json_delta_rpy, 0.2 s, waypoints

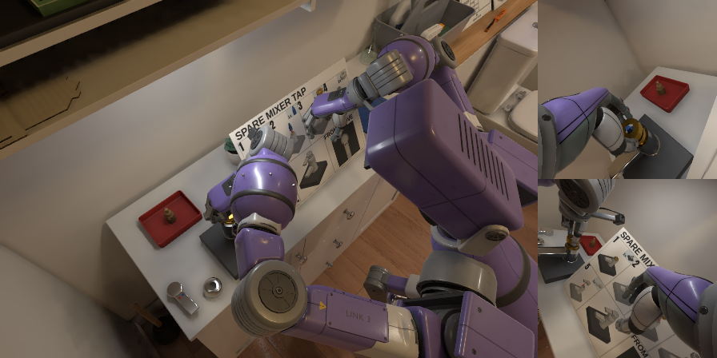R 447 -157 215, 0 0 -100, 99 14 0, 38, tips 15 20 125, 24 73 125, 6 73 126, -10 41 66. L 578 104 138, 2 2 -100, -61 -79 -3, 35, tips 15 -23 124, 24 -73 125, 6 -73 125, -11 -43 56. Camera 308 401 825, 27 -51 -82, -89 -45 -2

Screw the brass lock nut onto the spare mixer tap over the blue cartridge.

{"right": {"position": {"x": 0.4, "y": 1.0, "z": 0.3}, "rotation": {"roll": -0.1, "pitch": 0.0, "yaw": -0.9}, "thumb": {"thumb_x": 0.1, "thumb_y": -0.4, "thumb_z": -0.9}, "middle": {"middle_x": 1.0, "middle_y": 0.7, "middle_z": -0.7}, "ring": {"ring_x": 0.0, "ring_y": 0.3, "ring_z": -0.9}}, "left": {"position": {"x": 0.0, "y": -0.7, "z": -10.5}, "rotation": {"roll": -0.3, "pitch": 0.2, "yaw": -0.1}, "grip": 0.20, "thumb": {"thumb_x": 2.0, "thumb_y": -18.2, "thumb_z": -4.8}, "index": {"index_x": -1.8, "index_y": 11.1, "index_z": -2.2}, "middle": {"middle_x": 0.0, "middle_y": 6.5, "middle_z": -1.9}, "ring": {"ring_x": 0.0, "ring_y": 0.0, "ring_z": -0.1}}}
